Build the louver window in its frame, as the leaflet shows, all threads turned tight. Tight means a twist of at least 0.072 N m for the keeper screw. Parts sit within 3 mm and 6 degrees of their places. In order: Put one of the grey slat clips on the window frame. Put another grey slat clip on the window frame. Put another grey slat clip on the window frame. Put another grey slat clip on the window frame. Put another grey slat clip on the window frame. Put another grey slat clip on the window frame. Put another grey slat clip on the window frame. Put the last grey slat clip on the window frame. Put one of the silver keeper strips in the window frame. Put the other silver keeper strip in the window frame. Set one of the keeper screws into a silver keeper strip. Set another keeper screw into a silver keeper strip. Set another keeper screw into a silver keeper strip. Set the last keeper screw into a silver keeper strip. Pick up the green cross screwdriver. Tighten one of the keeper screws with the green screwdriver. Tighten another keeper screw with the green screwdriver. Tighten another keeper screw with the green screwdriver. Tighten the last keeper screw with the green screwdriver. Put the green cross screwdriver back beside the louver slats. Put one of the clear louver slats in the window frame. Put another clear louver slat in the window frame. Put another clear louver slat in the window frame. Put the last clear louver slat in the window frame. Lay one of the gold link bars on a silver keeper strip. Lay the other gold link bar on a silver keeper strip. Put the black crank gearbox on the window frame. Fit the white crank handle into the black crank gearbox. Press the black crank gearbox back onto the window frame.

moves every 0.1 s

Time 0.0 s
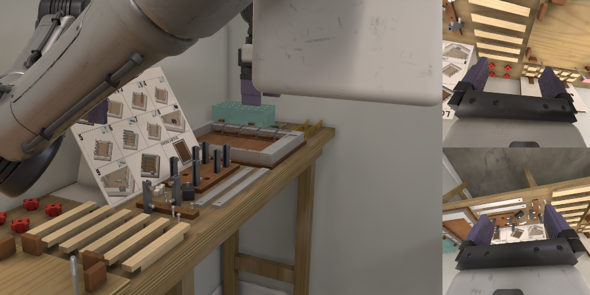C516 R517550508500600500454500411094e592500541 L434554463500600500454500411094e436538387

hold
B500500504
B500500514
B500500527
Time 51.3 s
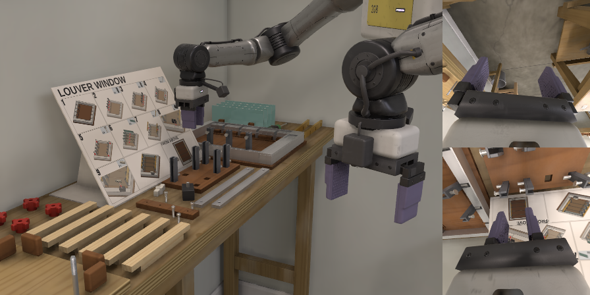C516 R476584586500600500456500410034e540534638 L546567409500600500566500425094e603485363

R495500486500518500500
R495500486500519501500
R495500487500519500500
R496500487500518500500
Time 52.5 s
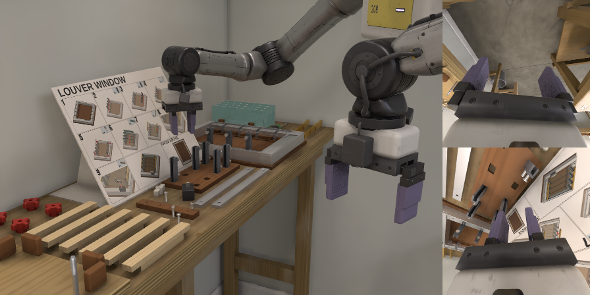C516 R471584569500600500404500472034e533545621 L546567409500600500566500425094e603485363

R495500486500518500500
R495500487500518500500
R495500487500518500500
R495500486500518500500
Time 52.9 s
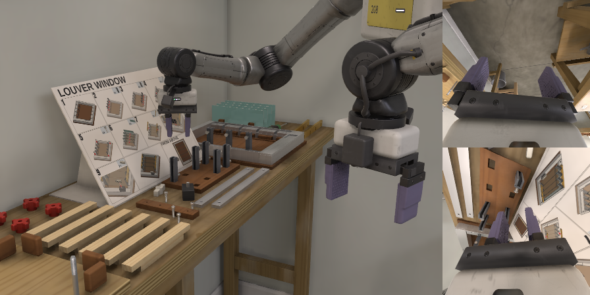C516 R469584563500600500400500499034e531548614 L546567409500600500566500425094e603485363

R495500486500518500500
R495500486500518500500
R495500487500518501500
R495500487500518501500
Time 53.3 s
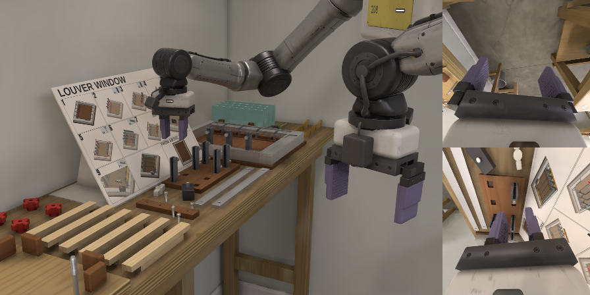C516 R466584557500600500404500526034e530551607 L546567409500600500566500425094e603485363

R496503488500516500500
R497507489500514500500
R498517492500509500500e501504491
R500527496500505500500
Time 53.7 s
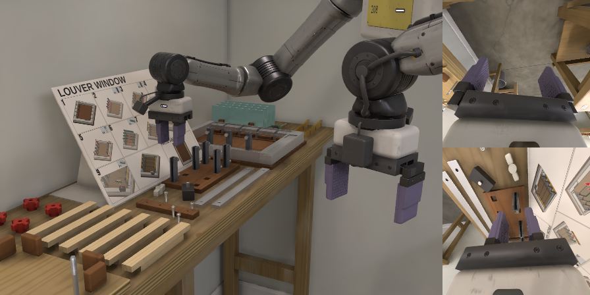C516 R465587553500600500411500545034e530554601 L546567409500600500566500425094e603485363

R501529499
R502527500
R500522500
R499518501
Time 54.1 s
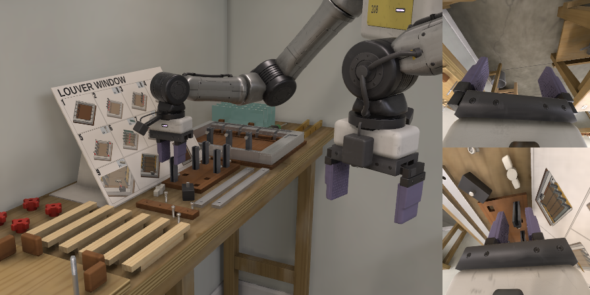C516 R465599552500600500412500547034e532556600 L546567409500600500566500425094e603485363

R500513501
R500509501
R500504500
hold
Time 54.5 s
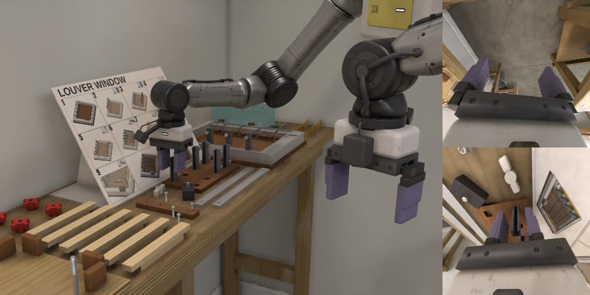C516 R465603553500600500412500547034e533557599 L546567409500600500566500425094e603485363

R500500500500500500494
R500500500
hold
hold
R500500500500500500494
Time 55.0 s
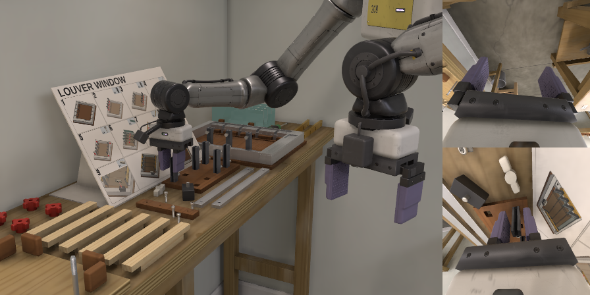C516 R465603553500600500412500547028e533557599 L546567409500600500566500425094e603485363

hold
R500500500500500500494
hold
R500500500500500500494
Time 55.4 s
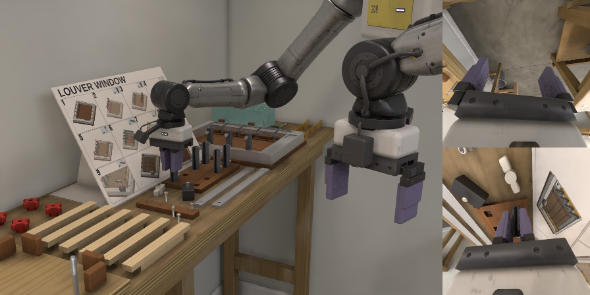C516 R465603553500600500412500547016e533557599 L546567409500600500566500425094e603485363

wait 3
R500500500500500500495
hold
hold
R500492500
R500483500
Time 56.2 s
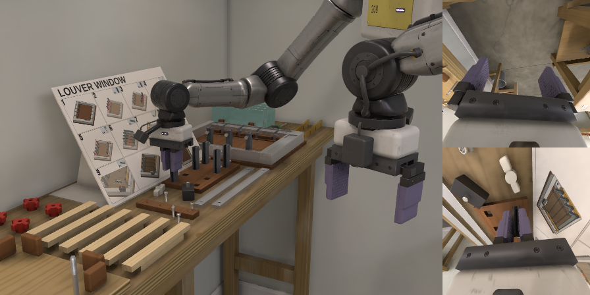C516 R465602553500600500412500547014e533557599 L546567409500600500566500425094e603485363

R499472500e493493506
R499463500
R500456501500498500500
R502456503500495500500
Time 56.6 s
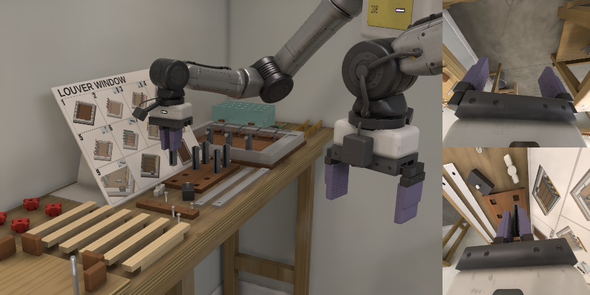C516 R465587553499600500411500546014e530554602 L546567409500600500566500425094e603485363

R504470508500489499500
R505487513501484499500
R505497515500482500500
R505500516500481500500
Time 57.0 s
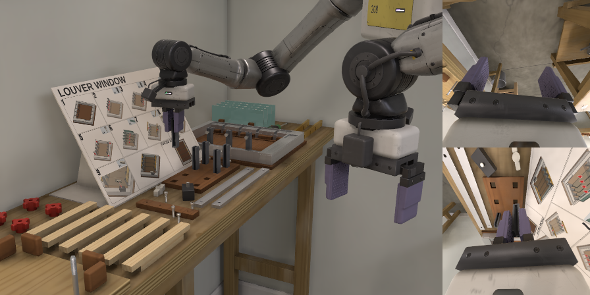C516 R467579557500600500404500526014e529550608 L546567409500600500566500425094e603485363

R505500515500481500500e503491521
R506499514500482500500
R506499515500482500500
R506500515500481499500
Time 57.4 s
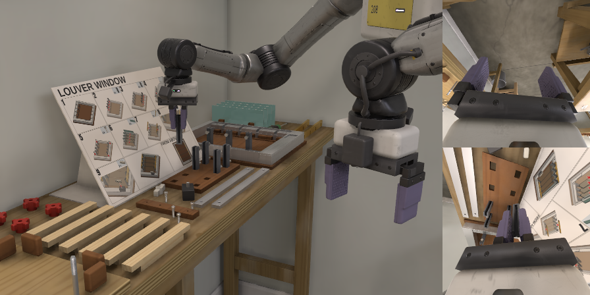C516 R469578564499600500400499499014e531547616 L546567409500600500566500425094e603485363

R506500515500481499500
R505499514500482500500
R505500514500482500500
R504500515500481500500
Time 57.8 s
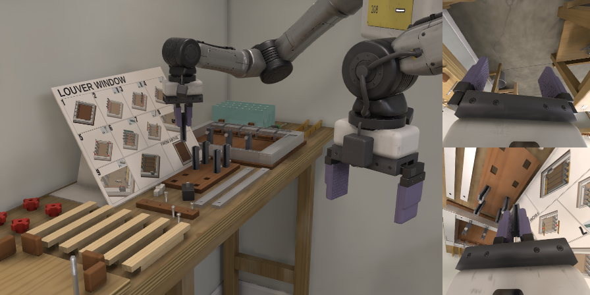C516 R472578569500600500403500475014e533544623 L546567409500600500566500425094e603485363

R505499516500481500500
R505499516500482500500
R506500515500482500500
R506499515500482500500
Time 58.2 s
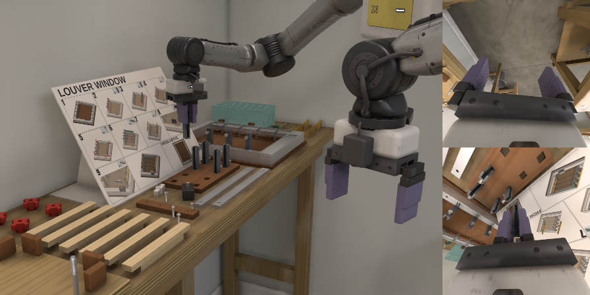C516 R474578577500600500416500446014e536540630 L546567409500600500566500425094e603485363

R505499515500481500500
R505500516500481499500
R505500516500482500500
R506499515500482500500
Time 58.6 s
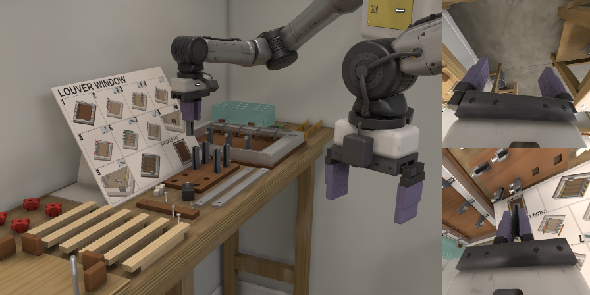C516 R476578582500600500431500427014e539536636 L546567409500600500566500425094e603485363

R505499516500481500500
R505500516500481500500
R505500516500482500500
R506499515500482500500
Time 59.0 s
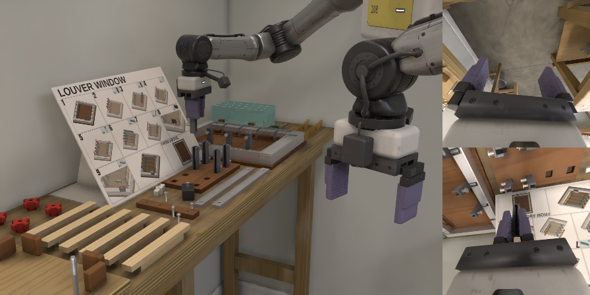C516 R478578590500600500457500410014e542532642 L546567409500600500566500425094e603485363

R506499515500482500500
R505500514500482500500
R506500514500481500500
R506499514500481500500
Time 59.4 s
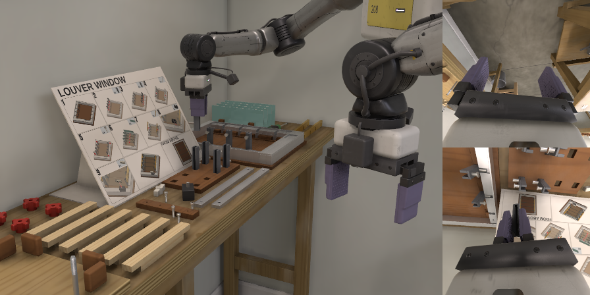C516 R481578596500600500484500401014e545527646 L546567409500600500566500425094e603485363

R506500515500482500500
R505500515500482500500
R505500515500481500500
R505499515500481500500
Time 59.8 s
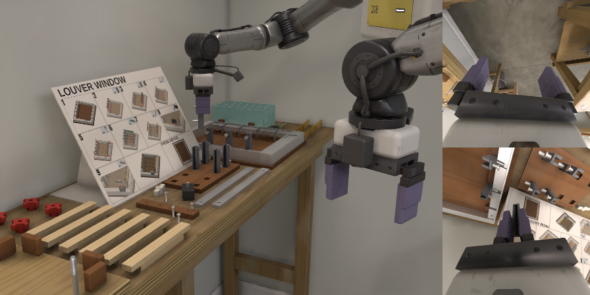C516 R483578602500600500511500401014e549522651 L546567409500600500566500425094e603485363

R505499516500482500500
R505499515500482500500
R506499515500482500500
R506499515500482500500
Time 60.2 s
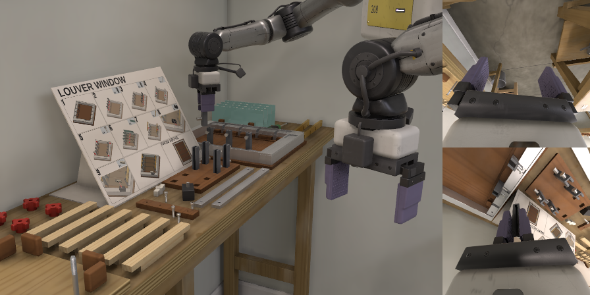C516 R486577609500600500538500407014e552517655 L546567409500600500566500425094e603485363

R505500515500481500500
R504500515500481500500
R504500516501482500500
R505499516501482500500
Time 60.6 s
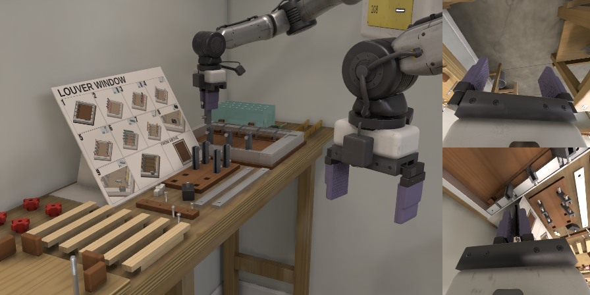C516 R488577616500600500562500421014e555513658 L546567409500600500566500425094e603485363

R503500516500481500500
R499500516500481500500
R486501517500483500500
R473503518500485500500
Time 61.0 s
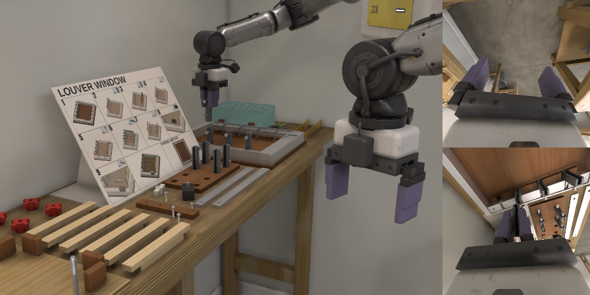C516 R486577623500600500581500441014e556510659 L546567409500600500566500425094e603485363

R466506516500488500500
R468510514500491500500e480513487
R481518508501495500500
R493524503
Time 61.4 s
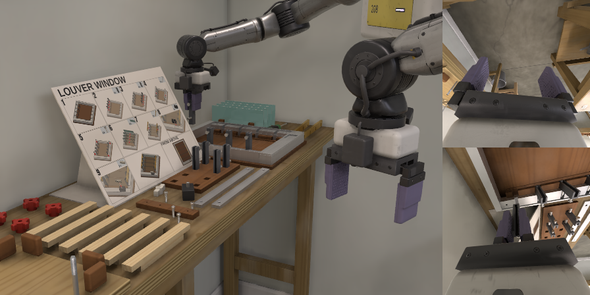C516 R475581628501600499588499452014e549516654 L546567409500600500566500425094e603485363

R500525499
R500520500
R500514501
R501510501
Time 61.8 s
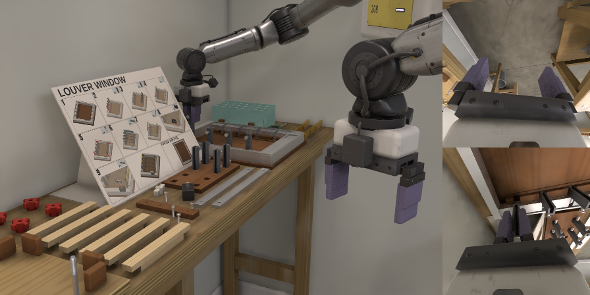C516 R474590629500600500588500453014e548520652 L546567409500600500566500425094e603485363

hold
R499501500
R499500500
hold
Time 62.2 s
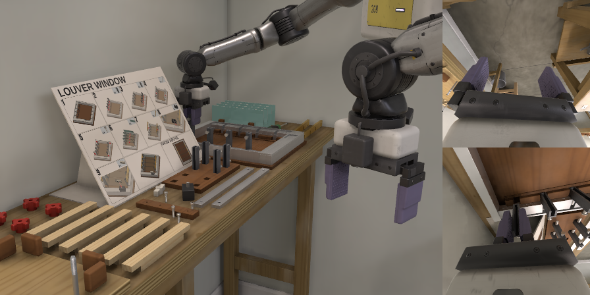C516 R474592629500600500588500453014e548521651 L546567409500600500566500425094e603485363

hold
hold
R500500501
R500502501
R500504501
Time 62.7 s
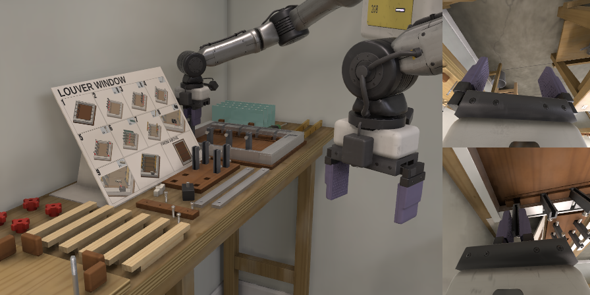C516 R474593629500600500588500453014e548521651 L546567409500600500566500425094e603485363

R500505500
R500505500
R500505500
R501505500
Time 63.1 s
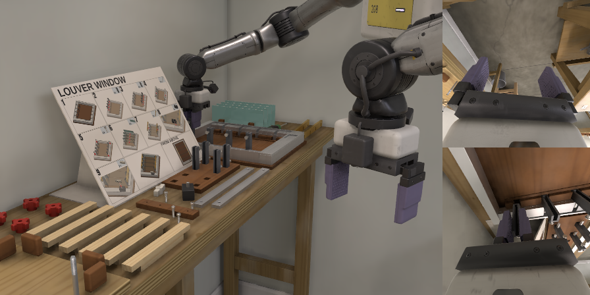C516 R474595629500600500588500453014e548522651 L546567409500600500566500425094e603485363

R500505500
R500506500
R500506500
R500505500
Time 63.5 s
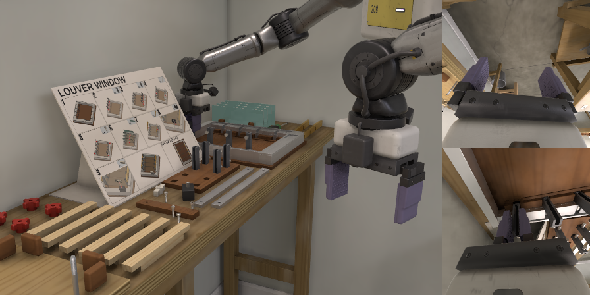C516 R474597629500600500588500453014e548523650 L546567409500600500566500425094e603485363

R500505500
R500505500
R500498500
hold
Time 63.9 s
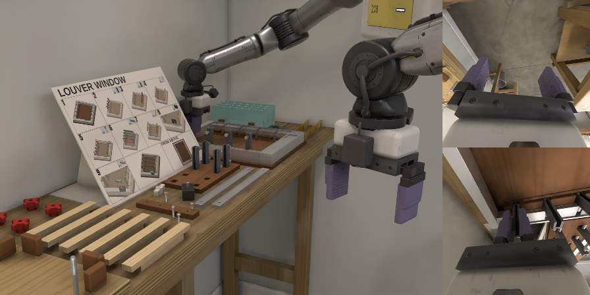C516 R474598629500600501588500453014e548523650 L546567409500600500566500425094e603485363

hold
hold
hold
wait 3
R500501500
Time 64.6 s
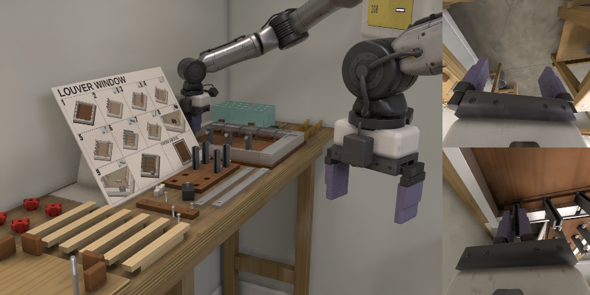C516 R474597629500600500588500453014e548523650 L546567409500600500566500425094e603485363

R500502500
R501503500
R500503500
R500503500
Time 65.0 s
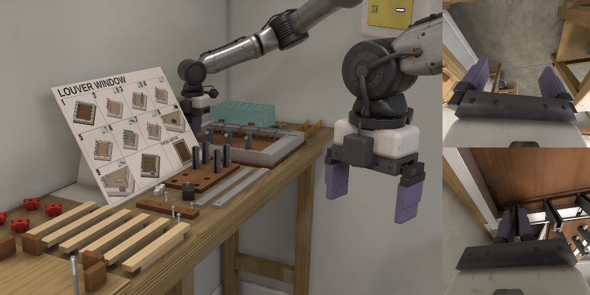C516 R474599629500600500588500453014e548524650 L546567409500600500566500425094e603485363

R500503500
R500504500
R500503500
R500500500
hold
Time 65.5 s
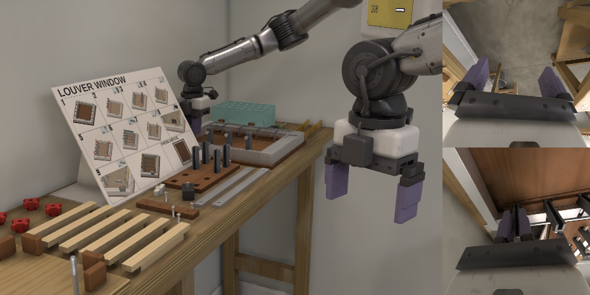C516 R474600629500600500588500453014e548524649 L546567409500600500566500425094e603485363

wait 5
R500500499
R500499498
R499500498
R499501499
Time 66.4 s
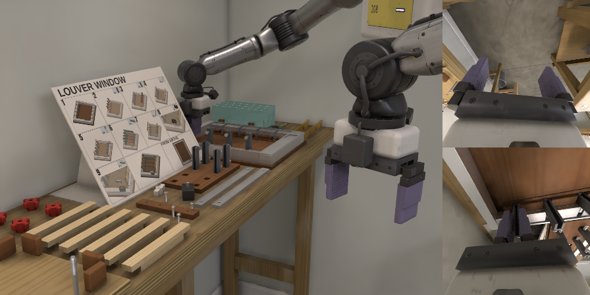C516 R474599628500600501588500453014e547524649 L546567409500600500566500425094e603485363

R500502500
R500503500
R500503500
R500503500
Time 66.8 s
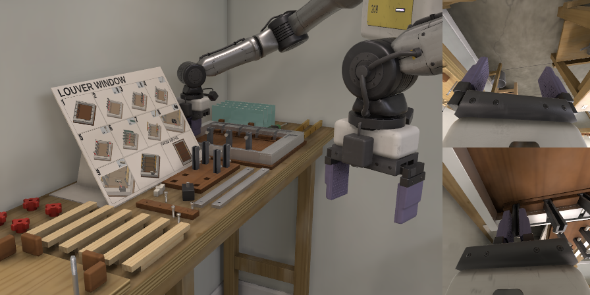C516 R474600628500600500588500453014e547525649 L546567409500600500566500425094e603485363

hold
R500500500
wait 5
R500500500500500500520
hold
hold
hold
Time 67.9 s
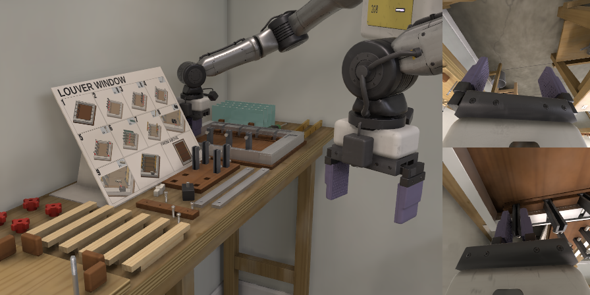C516 R474600628500600500588500453018e547525649 L546567409500600500566500425094e603485363

hold
hold
hold
hold
R500494500
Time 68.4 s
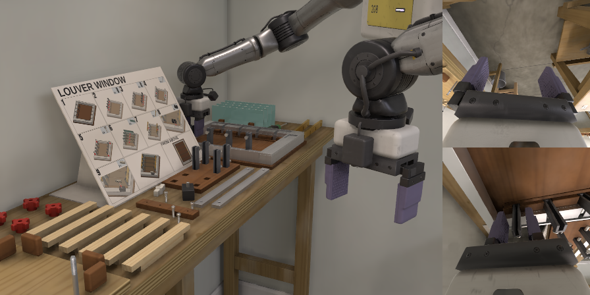C516 R474600628500600500588500453034e547525649 L546567409500600500566500425094e603485363

R500486500
R500476500
R502472498
R513475491
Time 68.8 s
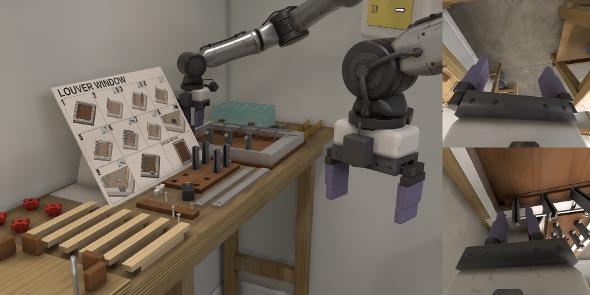C516 R474592628500600501588500453034e549521652 L546567409500600500566500425094e603485363

R525483482
R533491474
R533496469499499500500
R522499463
